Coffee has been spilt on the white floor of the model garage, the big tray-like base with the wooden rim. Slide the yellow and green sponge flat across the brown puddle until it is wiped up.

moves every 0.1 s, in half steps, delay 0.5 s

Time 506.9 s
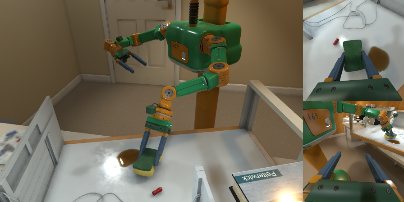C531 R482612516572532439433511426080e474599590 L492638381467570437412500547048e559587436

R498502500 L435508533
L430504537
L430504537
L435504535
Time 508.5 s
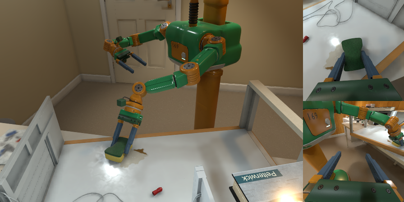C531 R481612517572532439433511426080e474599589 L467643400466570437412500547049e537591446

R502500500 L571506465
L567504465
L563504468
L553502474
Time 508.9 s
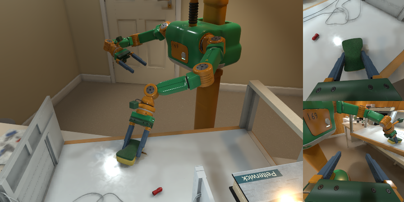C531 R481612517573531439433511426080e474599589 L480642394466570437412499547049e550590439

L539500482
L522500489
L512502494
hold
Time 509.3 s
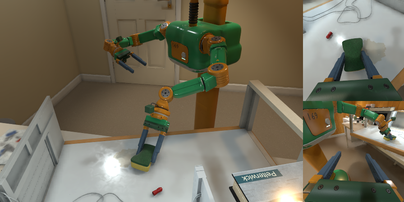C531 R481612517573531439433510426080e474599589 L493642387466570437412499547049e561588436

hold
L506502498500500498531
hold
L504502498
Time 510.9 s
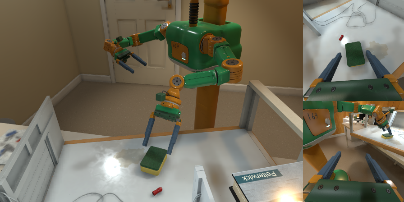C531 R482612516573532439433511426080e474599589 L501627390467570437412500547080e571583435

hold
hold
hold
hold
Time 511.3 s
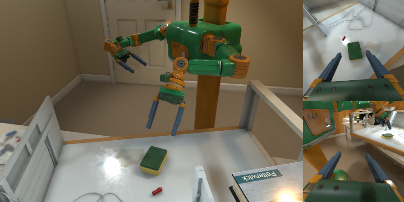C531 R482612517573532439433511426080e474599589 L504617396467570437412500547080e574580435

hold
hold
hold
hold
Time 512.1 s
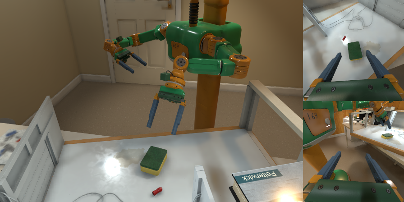C531 R482612516572532439433511426080e474599589 L504617396467570437412500547080e574580435

hold
hold
hold
hold
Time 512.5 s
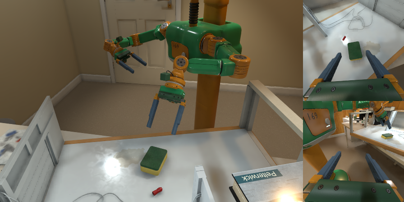C531 R482612516572532439433511426080e474599589 L504617396467570437412500547080e574580435

hold
hold
hold
hold
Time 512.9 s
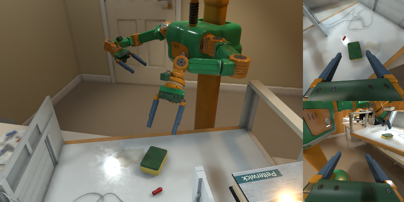C531 R482612516572532439433511426080e474599589 L504617396467570437412500547080e574580435

done
